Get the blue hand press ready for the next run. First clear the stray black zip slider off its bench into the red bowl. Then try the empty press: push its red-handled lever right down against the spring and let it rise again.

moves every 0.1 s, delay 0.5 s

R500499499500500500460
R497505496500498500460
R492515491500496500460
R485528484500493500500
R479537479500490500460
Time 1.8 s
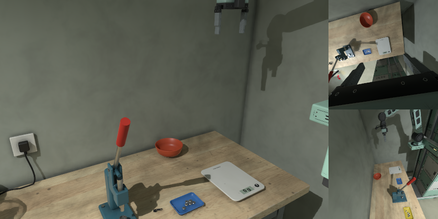C521 R559520490500600500586500550110e613444426

R476543476500488500460
R475545475500487500500
R475545475501487501500
R475545475501488501500
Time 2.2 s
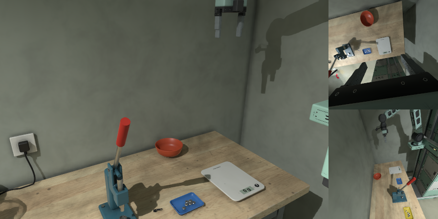C521 R556526487500600500583500555070e612445426

R475545475500488500500
R475545476500488500500
R475546475500487500500
R475546475500487501500
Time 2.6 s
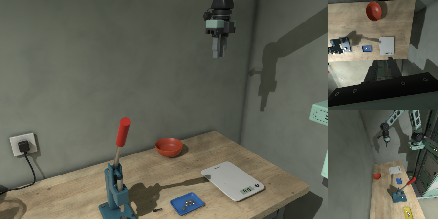C521 R546545477500600500572500569030e605447429

R475546475500487500500
R475545475500488500500
R475545476500488501500
R475545476500488501500
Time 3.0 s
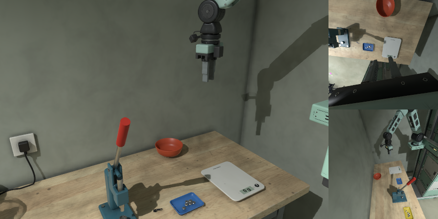C521 R534567466501600500557500582030e594453434

R475546475500488501500
R475545475501488500500
R476545476501487500500
R475545475500487501500
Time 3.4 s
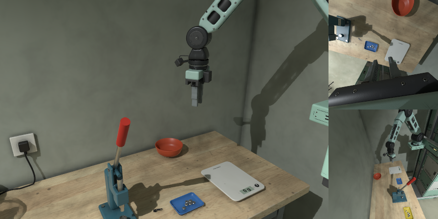C521 R525584457500600500543500590030e580463438

R475546476500488501500
R475546476500488500500
R476545476500488500500
R476546476500487501500
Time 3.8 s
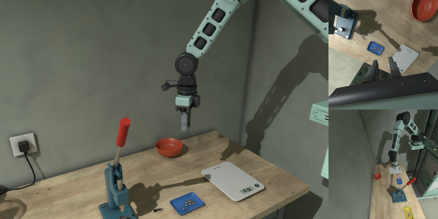C521 R514605446501600500524500597030e565476438

R476547476500487501500
R477548477500487501500
R480547480500488501500
R482548482500488501500
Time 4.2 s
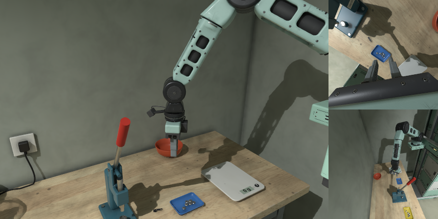C521 R505622438501600500509500600030e552493435

R487543486500490501500
R493532492501493500500
R497519497501496500500
R499508499500498501500
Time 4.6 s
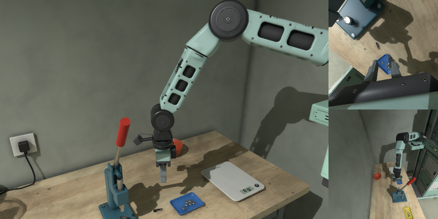C521 R494645427500600500488500599030e542513430

hold
hold
hold
hold
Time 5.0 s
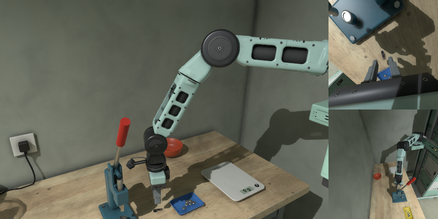C521 R491657424501600500479500598030e539528427

hold
hold
hold
R501498499
hold
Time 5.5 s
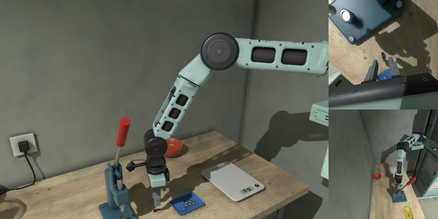C521 R491657424500600500479500598030e539528428

hold
R500500499
R500507499
R500514499
R501519500
R500520500
R501517500
R501512499
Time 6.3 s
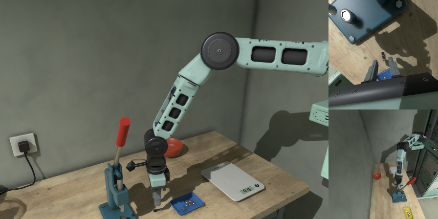C521 R491657424500600500479500598030e539529428

R500505500
R500502499
hold
R501499499500500500470
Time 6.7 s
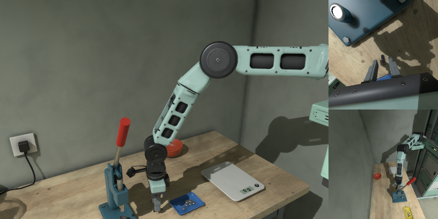C521 R491666424500600500479500598030e538537427

hold
hold
hold
hold
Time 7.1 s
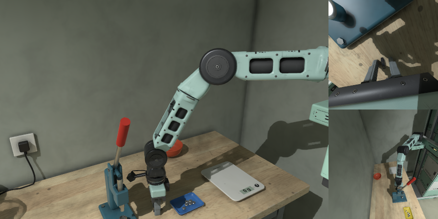C521 R491668424500600500479500598030e538538427

hold
hold
hold
R501488500
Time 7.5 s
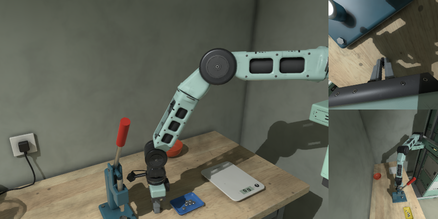C521 R491668424500600500479500598009e538538427

R501476500501499500500
R500471500
R500475498
R500485499
hold
R501499500
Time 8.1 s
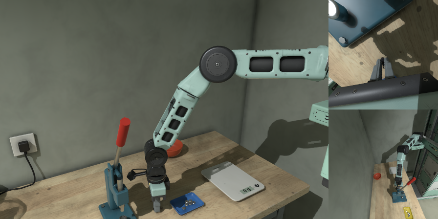C521 R491663425500600500478500598009e538533427

hold
R501497500500501500500
R501489505500502501500
R502480513501503502500
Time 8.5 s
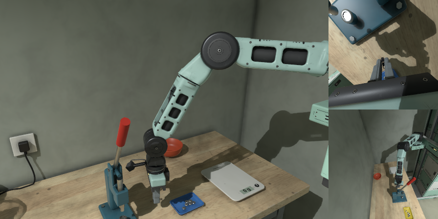C521 R491657424500600501478500598009e539527427

R504477528502505503500
R506478541502507503500
R507483551502508504500
R507487555502508504500
R508491556503508504500
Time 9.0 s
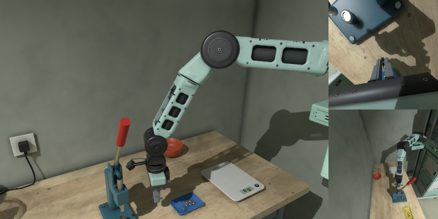C521 R491654426499600501480499598009e540523429

R508493556503508504500
R508494556503508505500
R508495556503508505500
R507495556503508505500
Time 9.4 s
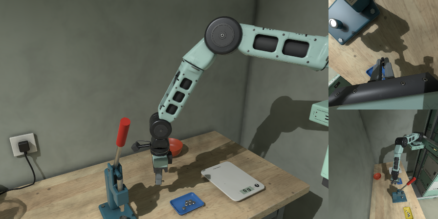C521 R493646444494600504490496599009e544516438

R508495555502508504500
R508495556502508504500
R508496555503508504500
R508497555503508505500
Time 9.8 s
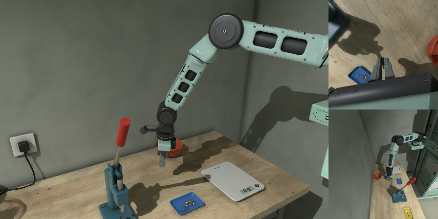C521 R496644470488599509503491600009e550516450

R508498556503508505500
R508502554503507504500
R507506550503507504500
R506512536502506504500
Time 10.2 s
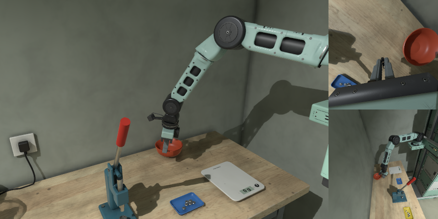C521 R499642491484598513513489599009e557519461

R503513521501504503500
R501509509501502501500
hold
hold
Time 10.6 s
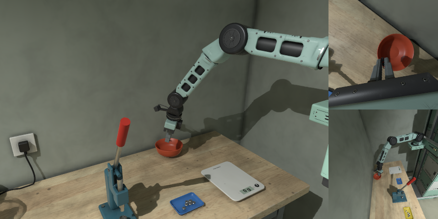C521 R502643517480596519526486596009e564527471

hold
hold
hold
hold
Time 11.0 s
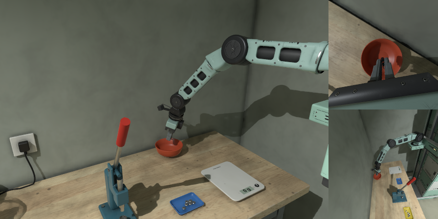C521 R502647523478595521530486594009e565533473

hold
R499509498
R498521498500500501500
R498532498
R498535499
R499530499
R500520499
R500508499
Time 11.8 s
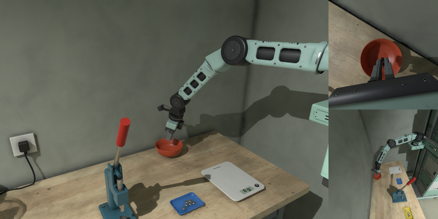C521 R502650523478595521530486594009e565538472

hold
R500499499
hold
hold
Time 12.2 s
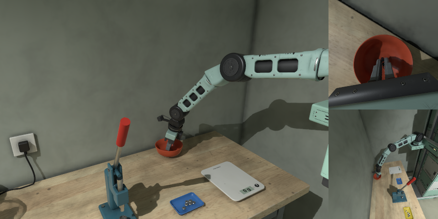C521 R501663523477595521530487594009e565551471

hold
R500499499500500500514
R500499499500500500509
hold
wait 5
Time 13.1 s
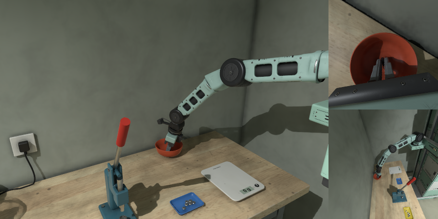C521 R501665522477595521530487594009e565552471

hold
hold
R501487499
R500473498
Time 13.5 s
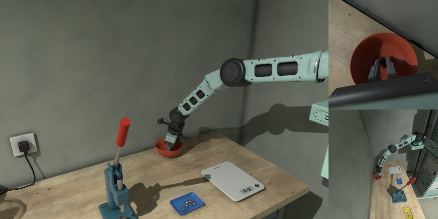C521 R501665522477595521530487594018e565552471

R497458493
R494453485
R490452474499503499500
R487457465498506499482
R484462458497507499500e484460477
R483467456497508498500e485467475
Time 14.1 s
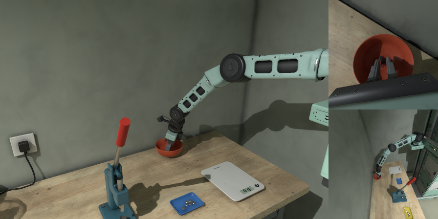C521 R501658522477595521530486594018e564541471

R483470454496508498500e485471472
R482471453496508498500e485473468
R482470453496509498500e487475469
R482470453497509498500
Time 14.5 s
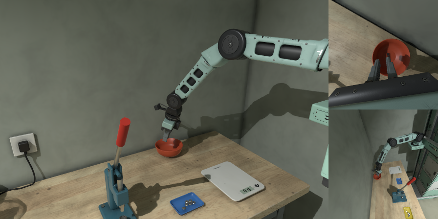C521 R496637508479596520536488592017e559521464

R484470452497508498500
R485471452497508498500
R486469452496508498500
R487469453496508498500
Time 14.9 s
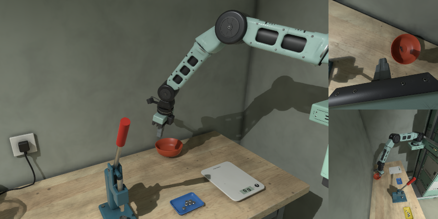C521 R490627492483597518546491589000e553509451

R488469453497509499500
R489469452497509499500
R489469451497508498500
R490469452496508498500
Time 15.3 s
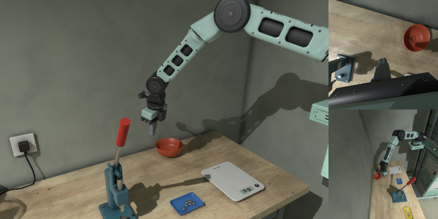C521 R483615472488598515556494583000e550500438

R490469451496508498500
R491469453497508499500
R490468452497508499500
R491468452497509498500
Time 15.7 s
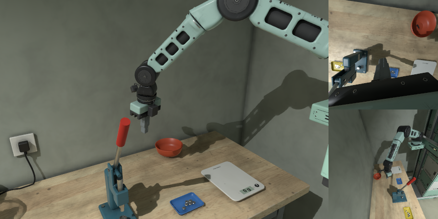C521 R478602453491599512566497575000e549492426

R491468451496508498500
R492469451496508498500
R493470453497508499500
R493471455497508499500
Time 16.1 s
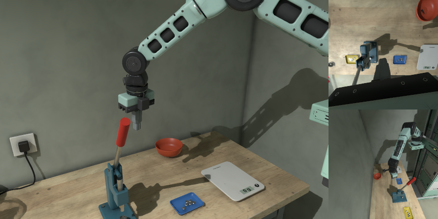C521 R474590433495600508574498567000e550487416

R495476464497506499500
R497483474498504499500
R499491487499502499500
hold
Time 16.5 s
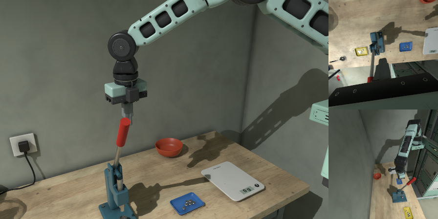C521 R471577413498600504582499558000e550484406

hold
R501500499
hold
hold
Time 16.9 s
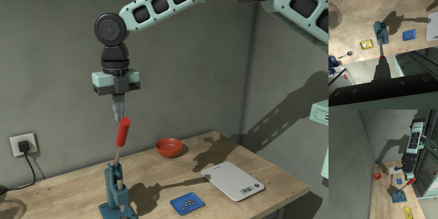C521 R469568399500600500586500551000e550484401

hold
R502500500
hold
R501499500
hold
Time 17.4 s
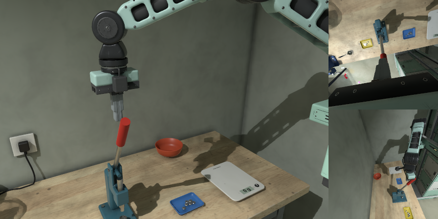C521 R469568399500600500586500551000e550484401

hold
R504504492
R508509484500501500500
R512514477
R514517475
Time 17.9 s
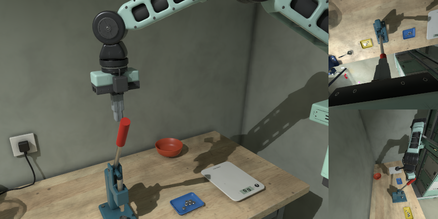C521 R469568400500600500586500551000e550484402

R516522472
R517527471
R516531472
R515533474
R513536477
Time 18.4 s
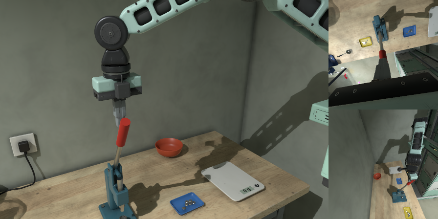C521 R472572393500600500587500550000e552482398

R512538479
R510538484
R508536487
R506529492
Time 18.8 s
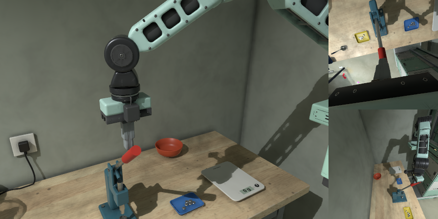C521 R479585381500600500587500550000e552483392

R504520495
R502509498
hold
hold
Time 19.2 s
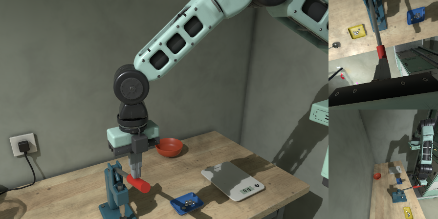C521 R483599375500600500587500550000e549489387

R500495501
R499484503
R496471507
R494465511
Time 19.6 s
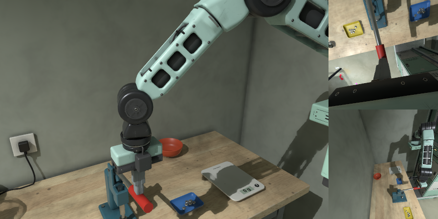C521 R484605373500600500587500550000e548492386

R492463514
R491464517
R490466519
R488468521
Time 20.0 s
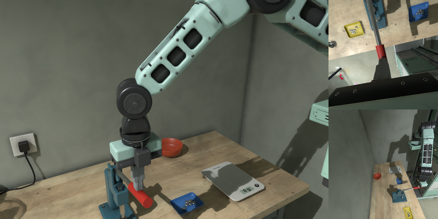C521 R482597375500600500587500550000e549489387

R487470524
R486471525
R486476525
R487480523
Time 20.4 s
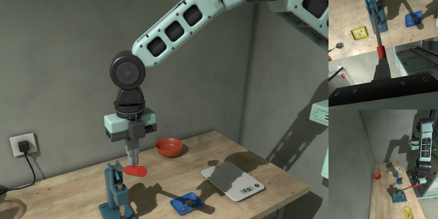C521 R479585381500600500587500550000e552483392

R490485519
R493489514
R497494507
R499497503
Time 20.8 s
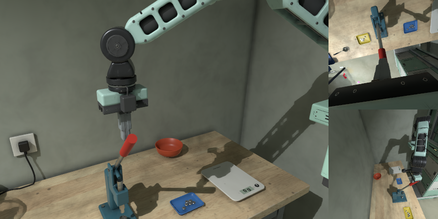C521 R473574391500600500587500550000e552482397

hold
hold
R499487503500500501540
R497474507500500501540
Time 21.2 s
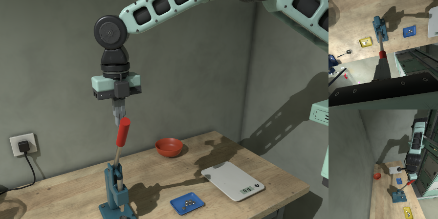C521 R470570397500600500587500550000e551484400

R494459511500500500540
R493454513500500500540
R494458512500500500540
R496470508500500500540
R499485503500500500540
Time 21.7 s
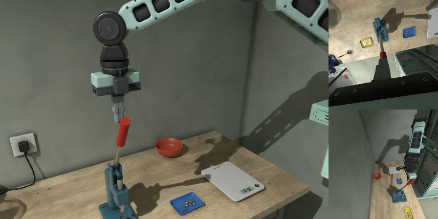C521 R469565399499600500587501550000e551482401

R500494500500500500540
R501499499500500500530
hold
hold
